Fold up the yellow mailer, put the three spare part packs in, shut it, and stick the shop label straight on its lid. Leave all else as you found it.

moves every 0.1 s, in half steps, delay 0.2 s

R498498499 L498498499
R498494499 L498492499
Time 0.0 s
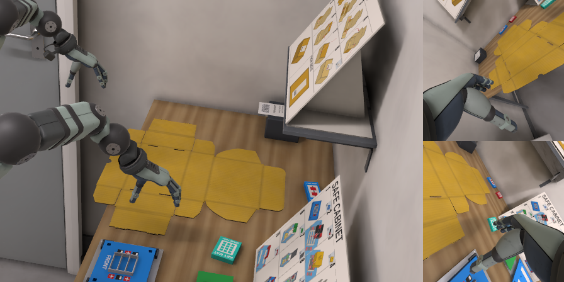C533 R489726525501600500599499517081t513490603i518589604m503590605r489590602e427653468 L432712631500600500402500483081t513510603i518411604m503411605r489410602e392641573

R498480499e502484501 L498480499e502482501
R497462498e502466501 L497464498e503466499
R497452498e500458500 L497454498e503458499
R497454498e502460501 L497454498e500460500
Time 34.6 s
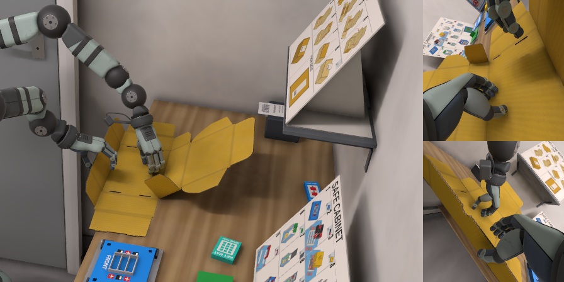C533 R451746579527596506596472507048t513509605i518570605m503570605r490571602e396671520 L481756599508599508448497585031t513482604i518437605m504439605r490439602e409669636

R498504467507506512500
R499506466507506512500 Li501506500
R499506466504508512500 Li501507500
R498506467504508512500
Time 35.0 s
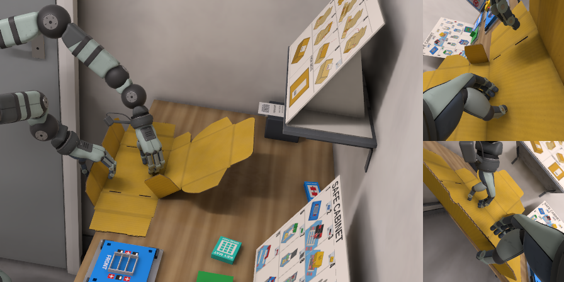C533 R450747572520598510598480501050t512508605i518571605m503570605r490571602e395671512 L481756599508599508448498585031t513482604i518438606m504439605r490439602e409669636

R499504468505506510500 Li501507499
R499506466507506512500
R499506466507508512500
R498506467505508510500
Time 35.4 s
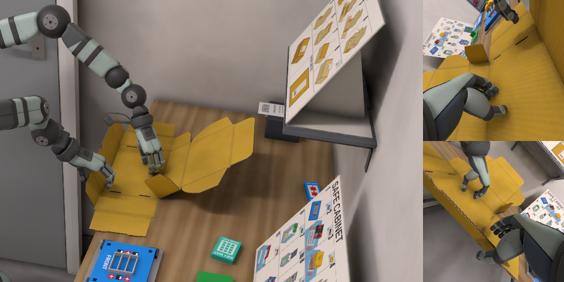C533 R450749565512599512599489495050t512508605i518571605m503570605r490571602e394671506 L482756599509599508448498585031t513482604i518438606m504439605r490439602e409669636

R498506467505506510500 Li501507499
R498506470505506510500
R498504482503504507500
Re500510493
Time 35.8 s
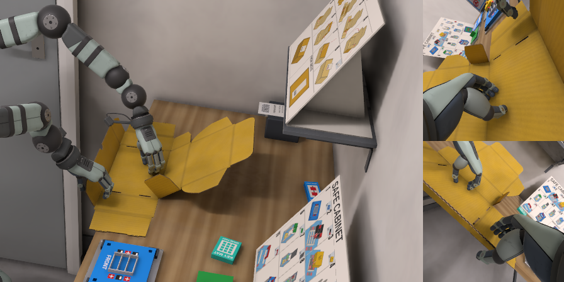C533 R449750558504599517599497490050t512508605i518571605m503570605r490571602e393672500 L482756599509599508448498585030t513482604i518439606m504439605r490439602e409669636

hold
R500498500 Li501507498
R503500499
R510510499
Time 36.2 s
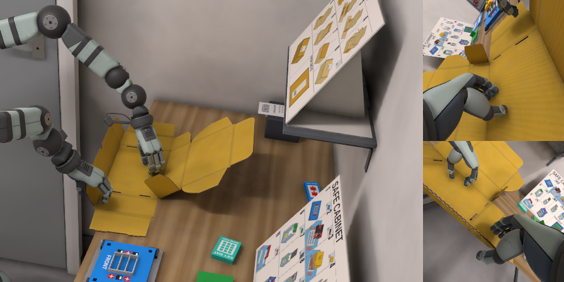C533 R449751556502598517599500489050t512508605i518571605m503570605r490571602e393673499 L482756599509599508448498585030t513482604i518439606m504439605r490439602e409669636

R516520498500498500500 Li500505500
R521524497 Li500504500
R523522498500498500500 Li500503501
R524508504 Li500502501
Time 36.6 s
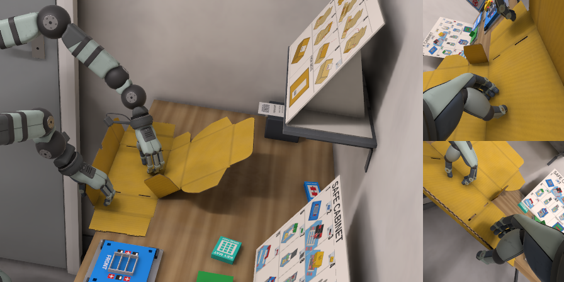C533 R452753556502598517599500489050t512508605i518571605m503570605r490571602e394676499 L481756599508599508448497585028t513482604i518442604m504439605r490439602e409669636

R525494509
R529488514 Li500501501
R529488514 Li500500501
R526490519t501501500
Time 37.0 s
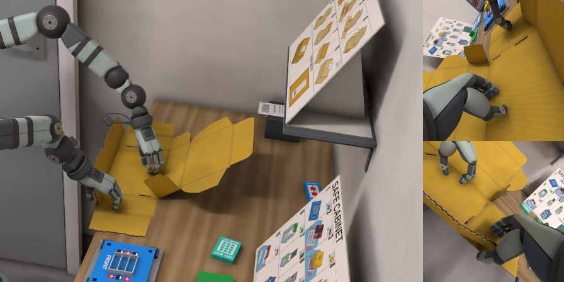C533 R457754556502598517600500490050t512508605i518571605m503570605r490571602e395677502 L481756599508599509448497585028t513482604i518443605m504439605r490439602e409669636

R522490524 Li500499500
R519492526 Li500498500
R517492528t502500500 Li501497500
R514494533
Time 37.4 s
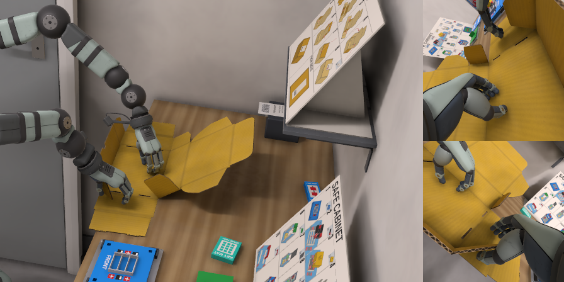C533 R463752561502598517600500490050t512508604i518571605m503570605r490571602e396677508 L481756599508599508448497585028t513482604i517442605m504439605r490439602e409669636

R511496538 Li501497501
R510498540
R508498539 Li500497502
R502500537 Li500496502
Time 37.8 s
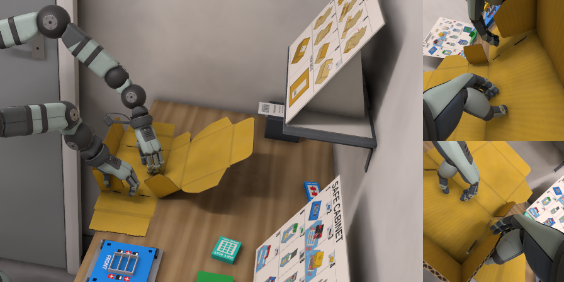C533 R466751568502598517600500490050t512508604i518571605m503570605r490571602e398677517 L481756599508599508448497585029t513482604i518441604m504439605r490439602e409669636

R497504534
R494506532
R492504531t502500500 Li500495501
R488506526
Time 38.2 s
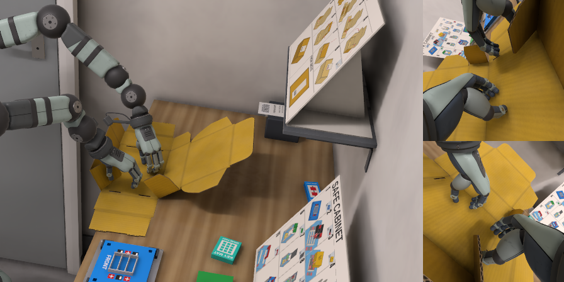C533 R466751576502598517600500490050t512508604i518571605m503570605r490571602e398678524 L481756599508599508448497585029t513482604i518441605m504439605r490439602e409669636

R485508516
R482510512 Li501494501
R483510511t501499500e503512502
R490506508
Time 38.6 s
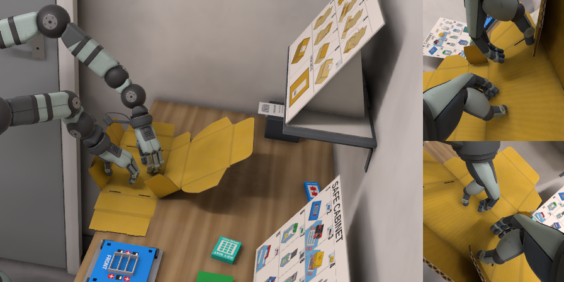C533 R463752581502598517600499490049t513509604i518571605m503570605r490571602e398679526 L481756599508599508448497585029t513482604i517441605m504439605r490439602e409669636

R498502499t501497500
R509496479 Li500494501
R521490461t500495501 Li500493501
R527486451
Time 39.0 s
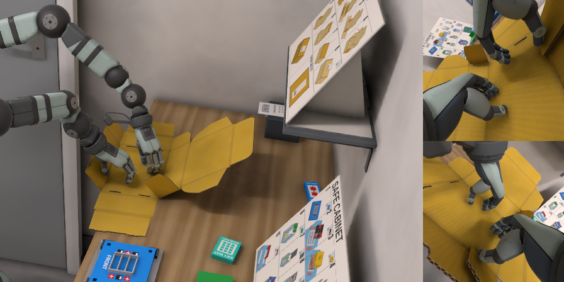C533 R462753581502598517600500490048t514510604i518571605m503570605r490571602e398680525 L481756599508599508448497585029t513482604i518441605m504439605r490439602e409669637

R524486449
R514492449t499500500
R502498453t499501499
R495502453t499502499 Li501493501
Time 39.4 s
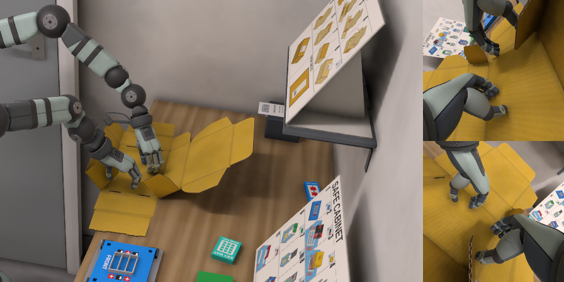C533 R467750570502598517599499490052t514506605i518571605m503570605r490571602e398678518 L481756599508599508448497585029t513482604i518440605m504439605r490439602e409669637

R496502455
R497500472 Li501492501
R499500490
hold
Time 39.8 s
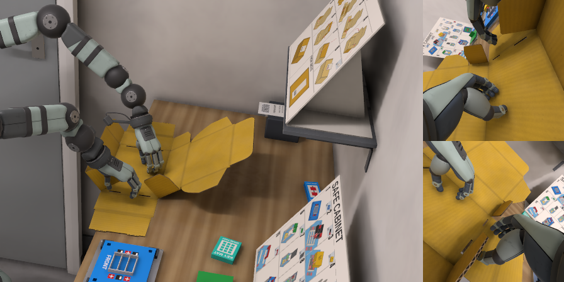C533 R466751561502598517599499490050t513508604i518571605m503570605r490571602e397677510 L481756599508599508448497585030t513482604i518440605m504439605r490439602e409669637

hold
hold
Li500492502
hold
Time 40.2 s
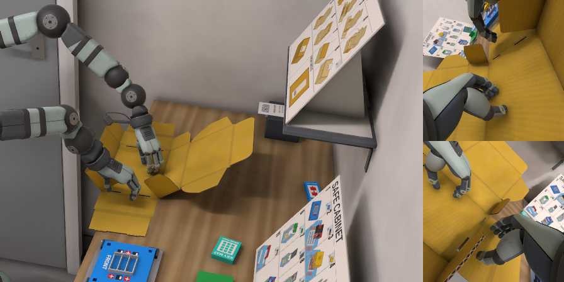C533 R466751561502598517599499490050t513508604i518571605m503570605r490571602e397677510 L481756599508599508448497585030t513482604i518440605m504439605r490439602e409669637

R497500501
hold
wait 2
R476486470497500486500t500504500i500497500m500496500r500497500 Li500491501
R451474439497502472500i500498500m500499500r500495500e472478415
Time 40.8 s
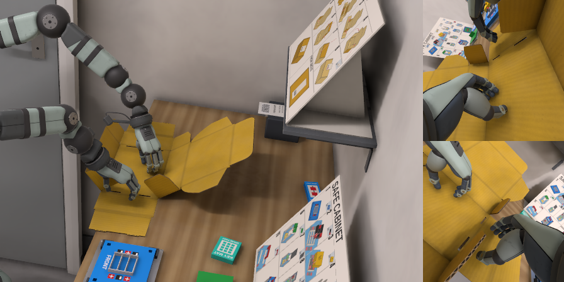C533 R465750561504599517599498490050t513508604i518571605m503570605r490571602e397677510 L481756599508599508448497585029t513482604i518440606m504439605r490439602e409669637

R441476426498502467500t501514499i500493499m500496499e463484404
R441490426496502466500t500502500i500498500m500498500r500499500e462494413
R451514432496500466500t500504500i500497500m500498500r500499500 Li501491501
R462536437495500468500t499496501i500500501
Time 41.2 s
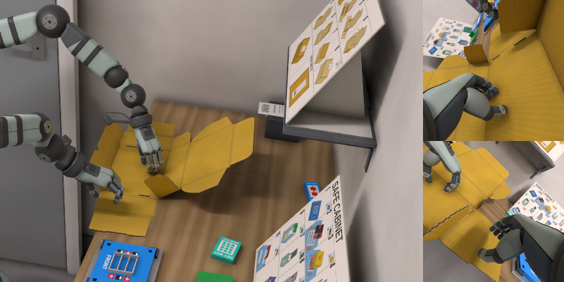C533 R455746546526596514596476489037t513517604i517566605m503567605r490567602e389673491 L481756599508599508448497585030t513482604i517440605m504439605r490439602e409669637

R476548453497502472500m500499500
R488552471496502476500 Li501490501
R495550478497502479500e513508516
R511530483499500487500e518492531
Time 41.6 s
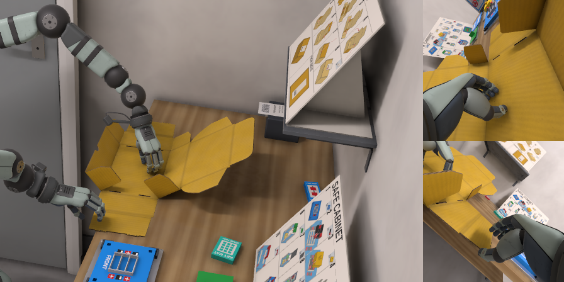C533 R450755536546588511589455490040t513513605i517566606m503566605r490566602e385679481 L481756599508599509448497585030t513482604i518440605m504439605r490439602e409669637

R527508491e512492522
R533500498501500498500
R533496498
R523472501503500499500
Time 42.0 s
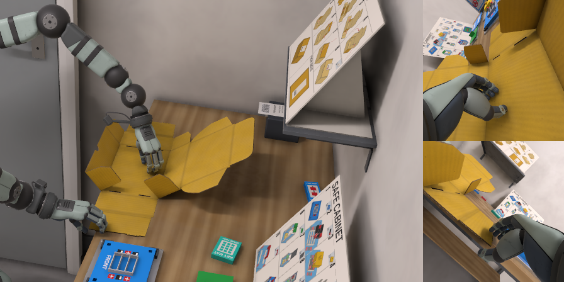C533 R454759533551585510586450490040t512513605i517566606m503566605r490566602e388678485 L481756599508599508448497585030t513482604i518440605m504439605r490439602e409669637

R512442503507500500500i500501499m500501500r500501500
R512418510513498506500t500498499i500503499m500503500r500503500
R518412519518496512500i500502499m500502500r500502500 Li500490501
R520424525516496515500t501496499i500505500m500505500r500504500
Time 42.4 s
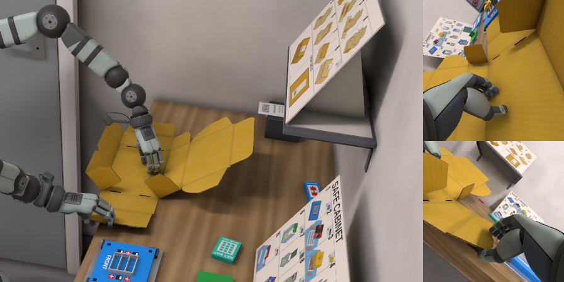C533 R458746535549586517587453487045t512509604i517567605m503567605r490568602e385674482 L481756599508599508448497585030t513482604i518439605m504439605r490439602e409669637

R517444528512494518500t501496500i500504500r500504500
R515456531511494519500m500504500 Li501491501
R516458530511494519500t501500500m500501500r500501500
R516464537507494519500t501499500i500504500m500504500r500504500
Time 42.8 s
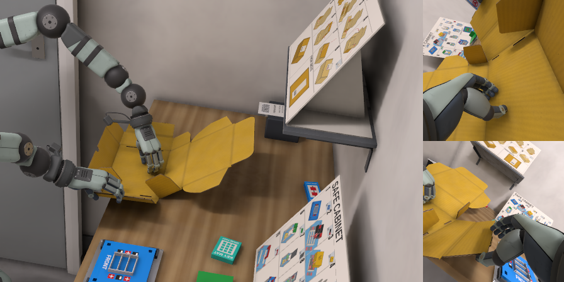C533 R461735541538589526593465487055t512503604i518571605m503571605r490572602e382667483 L481756599508599508448497585031t513482604i517438605m504439605r490439602e409669637

R515468543504494519500t501499500i500505500m500504500r500504500 Li501493501
R514472545503494521500t502499501i500505501
R516474549500492522500t503501501m500501500r500501500 Li502494501
R520478568498492525500t504499501i499506500m500503500r500503500e529494569 Li502495501
